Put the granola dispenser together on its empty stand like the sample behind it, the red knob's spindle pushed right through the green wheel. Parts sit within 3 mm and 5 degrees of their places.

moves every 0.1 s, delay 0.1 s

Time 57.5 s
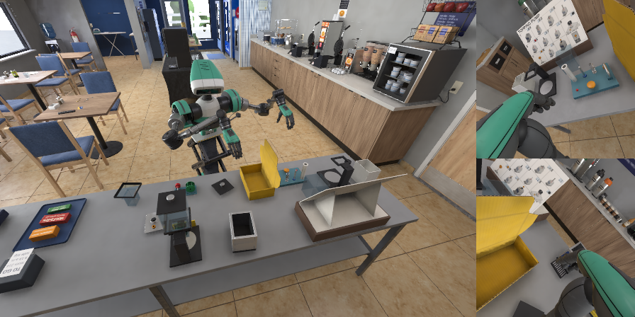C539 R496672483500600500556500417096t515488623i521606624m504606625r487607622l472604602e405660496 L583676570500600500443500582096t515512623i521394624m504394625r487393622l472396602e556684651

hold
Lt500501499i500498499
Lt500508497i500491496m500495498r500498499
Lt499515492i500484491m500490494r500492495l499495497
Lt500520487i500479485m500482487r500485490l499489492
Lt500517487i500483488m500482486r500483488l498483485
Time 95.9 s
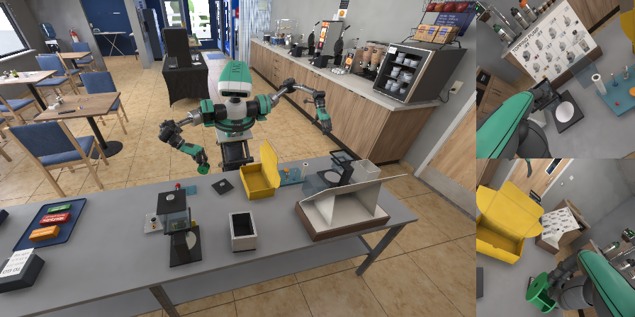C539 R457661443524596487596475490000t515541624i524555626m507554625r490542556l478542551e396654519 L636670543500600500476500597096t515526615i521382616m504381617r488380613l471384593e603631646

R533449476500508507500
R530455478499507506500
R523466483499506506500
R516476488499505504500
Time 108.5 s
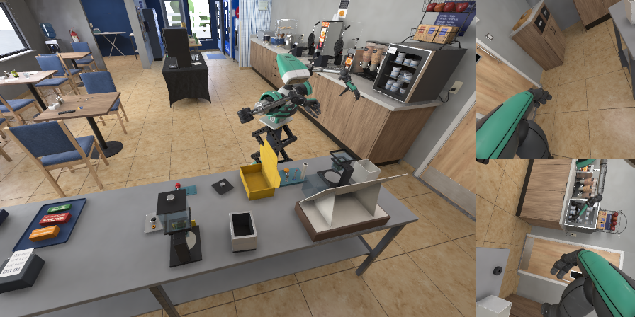C539 R633649555569559458553500585048t515515625i524578626m507578626r490540566l478539560e514653561 L746670682500600500431500573096t515526615i521382616m504381617r488380613l471384593e667631755

B498492495
B497487492
B497482488
B495478485
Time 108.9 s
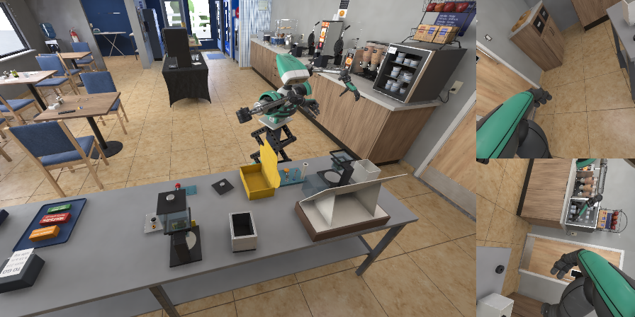C539 R629649553568559457554500584048t515515625i524578626m507578626r490540566l478539560e510653560 L744670679500600500432500574096t515526615i521382616m504381617r488380613l471384593e666631753

B494474482
B493470479
B493465476
B492462474
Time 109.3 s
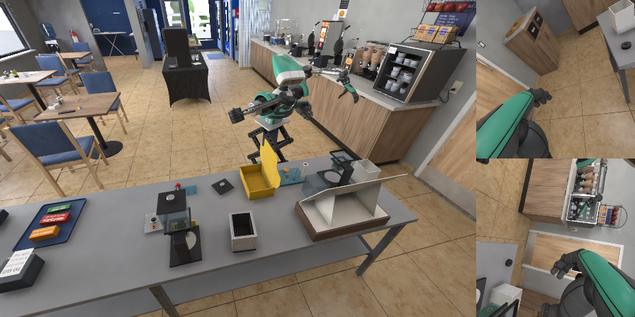C539 R614649546566559453558500581048t515515625i524578626m507578626r490540566l478539560e496653559 L736670666500600500436500577096t515526615i521382616m504381617r488380613l471384593e661631744

B491458471
B489455469
B488452467
B488449466
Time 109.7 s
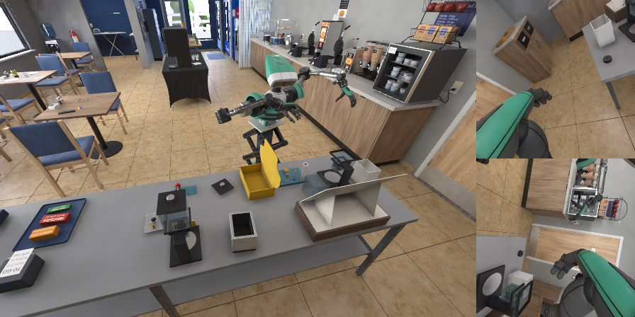C539 R590649536562559448564500576048t515515625i524578626m507578626r490540566l478539560e472653559 L720670646500600500443500582096t515526615i521382616m504381617r488380613l471384593e652631729

B488447464
B487445462
B486443460
B486441460
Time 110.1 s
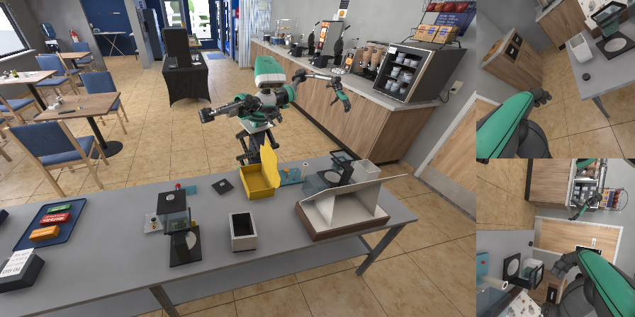C539 R557649527556559442572500570048t515515625i524578626m507578626r490540566l478539560e443653561 L699670623500600500451500587096t515526615i521382616m504381617r488380613l471384593e640631713

B486441460
B486440459
B486439458
B486439458
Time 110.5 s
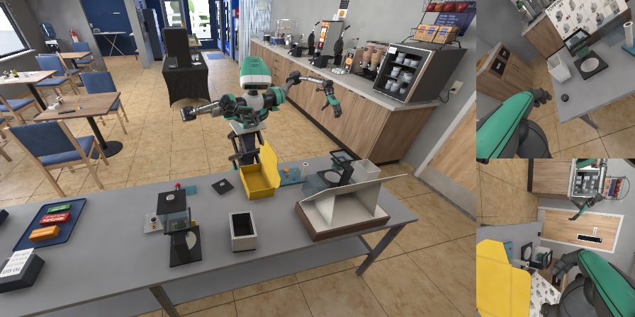C539 R520649520549559436579500561048t515515625i524578626m507578626r490540566l478539560e411653567 L671670599500600500462500592096t515526615i521382616m504381617r488380613l471384593e623631695

B485440459
B485441459
B486442460
B487443461
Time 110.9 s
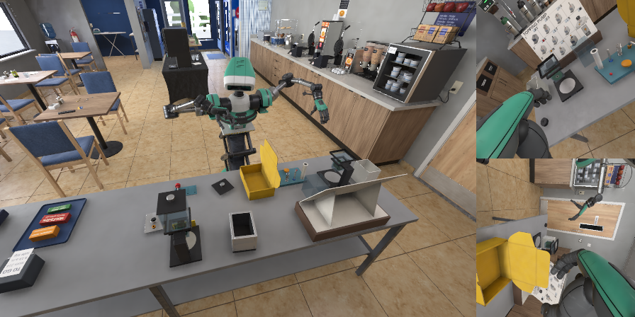C539 R481649517541559431586500551048t515515625i524578626m507578626r490540566l478539560e378653578 L640670578500600500473500596096t515526615i521382616m504381617r488380613l471384593e604631679

B487445463
B488447464
B488450465
B489452467
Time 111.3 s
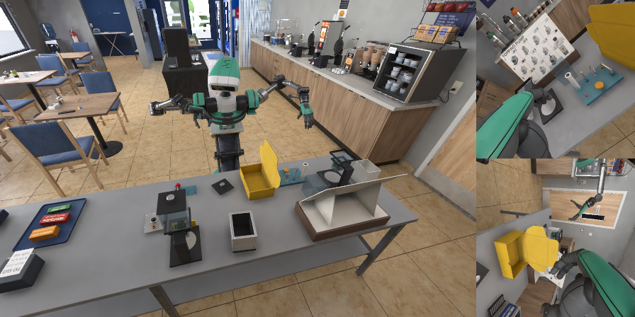C539 R445649519534559427591500541048t515515625i524578626m507578626r490540566l478539560e350653590 L610670562500600500483500599096t515526615i521382616m504381617r488380613l471384593e585631667

B489455469
B491458472
B491462474
B493466476
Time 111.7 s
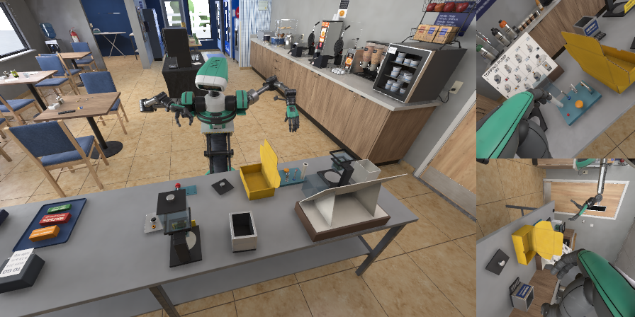C539 R416649524527559424594500533048t515515625i524578626m507578626r490540566l478539560e327653603 L584670552500600500492500600096t515526615i521382616m504381617r488380613l471384593e569631658

B493469479
B494473482
B495478485
B497483488
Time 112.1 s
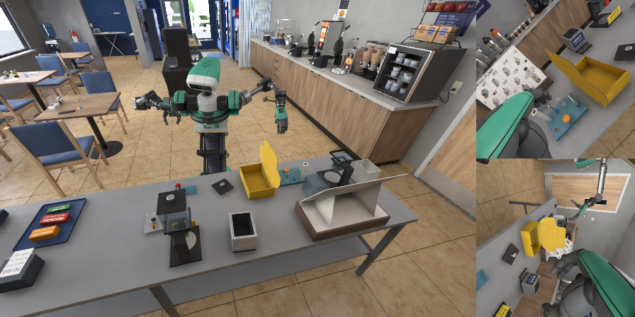C539 R396649529522559422596500527048t515515625i524578626m507578626r490540566l478539560e313653613 L566670546500600500498500600096t515526615i521382616m504381617r488380613l471384593e557631653

B498487491
B498492494
B499496497
hold
